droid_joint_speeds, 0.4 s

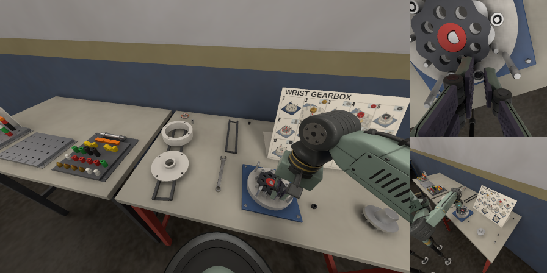R joints 107 110 -69 135 120 -91 54, 479 -165 75, -2 1 -100, -38 -92 0, 12. Torso joints 611. Base. Head 12 42. Camera 238 18 488, 73 15 -67, 21 -98 0

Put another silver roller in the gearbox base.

[0.01, -0.03, -0.02, 0.03, -0.03, 0.03, 0.01, 1.00, 0.000, 0.000, 0.000, 0.000, 0.00, 0.00]
